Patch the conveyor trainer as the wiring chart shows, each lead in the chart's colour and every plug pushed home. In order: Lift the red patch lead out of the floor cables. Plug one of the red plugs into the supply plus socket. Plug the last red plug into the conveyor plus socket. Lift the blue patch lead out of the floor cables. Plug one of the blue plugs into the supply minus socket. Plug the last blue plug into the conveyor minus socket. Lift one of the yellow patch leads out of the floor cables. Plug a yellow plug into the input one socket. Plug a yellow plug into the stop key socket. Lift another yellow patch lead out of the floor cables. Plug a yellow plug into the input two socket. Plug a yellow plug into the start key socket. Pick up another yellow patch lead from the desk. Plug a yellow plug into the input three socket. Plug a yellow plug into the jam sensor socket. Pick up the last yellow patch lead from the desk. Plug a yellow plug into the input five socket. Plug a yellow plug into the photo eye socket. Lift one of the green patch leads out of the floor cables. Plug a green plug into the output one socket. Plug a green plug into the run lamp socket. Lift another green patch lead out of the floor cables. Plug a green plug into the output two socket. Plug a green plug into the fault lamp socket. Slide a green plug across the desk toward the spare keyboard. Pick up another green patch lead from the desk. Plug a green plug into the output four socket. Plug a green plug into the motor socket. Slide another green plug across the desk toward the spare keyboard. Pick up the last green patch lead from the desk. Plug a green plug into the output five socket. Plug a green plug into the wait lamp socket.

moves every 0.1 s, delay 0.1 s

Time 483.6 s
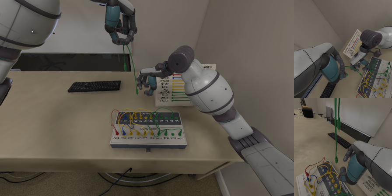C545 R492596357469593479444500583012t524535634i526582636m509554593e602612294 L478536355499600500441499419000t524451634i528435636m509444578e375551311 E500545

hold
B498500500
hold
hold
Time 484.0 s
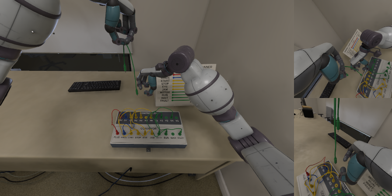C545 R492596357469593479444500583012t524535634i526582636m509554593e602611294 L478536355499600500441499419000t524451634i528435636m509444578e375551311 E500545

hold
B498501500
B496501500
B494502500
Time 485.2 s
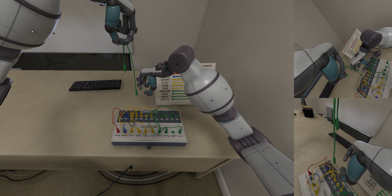C545 R492596357469593479444500583012t524535634i526582636m509554593e602611293 L478536355499600500441499419000t524451634i528435636m509444578e375551311 E500545

hold
B498501500
B497501500
B496501500
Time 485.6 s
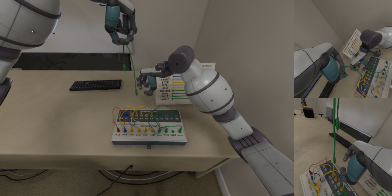C545 R492596357469593479444500583012t524535634i526582636m509554593e602611294 L478536355499600500441499419000t524451634i528435636m509444578e375551311 E500545

B496501500
B496501500
B496501500
B496501500
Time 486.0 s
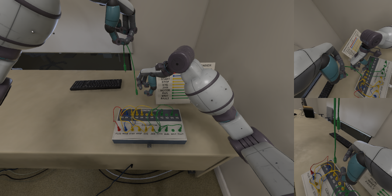C545 R492596357469593479444500583012t524535634i526582636m509554593e602612294 L478536355499600500441499419000t524451634i528435636m509444578e375551311 E500545

B496501500
B496501500
B495501500
B495501500
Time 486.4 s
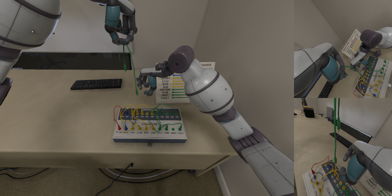C545 R492596357469593479444500583012t524535634i526582636m509554593e602611293 L478536355499600500441499419000t524451634i528435636m509444578e375551311 E500545

B495501500
B495502500
B494502500
B494501500
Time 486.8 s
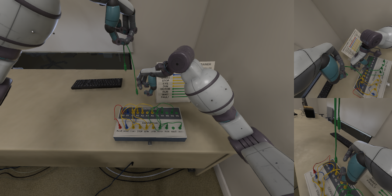C545 R492596357469593479444500583012t524535634i526582636m509554593e602611293 L478536355499600500441499419000t524451634i528435636m509444578e375551311 E500545

B494501500
B495501500
B495501500
B495501501
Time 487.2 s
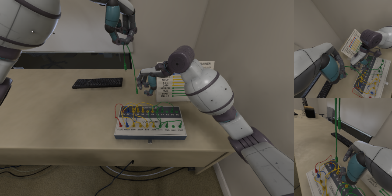C545 R492596357469593479444500583012t524535634i526582636m509554593e602612294 L478536355499600500441500419000t524451634i528435636m509444578e375551311 E500545

B494502500
B494502500
B495501500
B495501500
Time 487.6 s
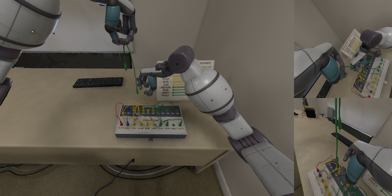C545 R492596357469593479444500583012t524535634i526582636m509554593e602612294 L478536355499600500441499419000t524451634i528435636m509444578e375551311 E500545

B495501500
B495501500
B496501500
B496501500
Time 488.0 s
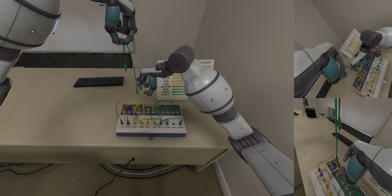C545 R492596357469593479444500583012t524535634i526582636m509554593e602612294 L478536355499600500441499419000t524451634i528435636m509444578e375551311 E500545

B496501500
B496501500
B496501500
B496501500
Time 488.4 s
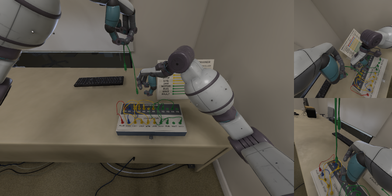C545 R492596357469593479444500583012t524535634i526582636m509554593e602612293 L478536355499600500441499419000t524451634i528435636m509444578e375551311 E500545

hold
B498501500
B498501500
B498500500
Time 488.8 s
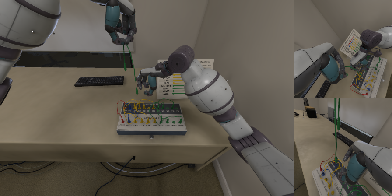C545 R492596357469593479444500583012t524535634i526582636m509554593e602611294 L478536355499600500441499419000t524451634i528435636m509444578e375551311 E500545

B498500500
hold
hold
hold
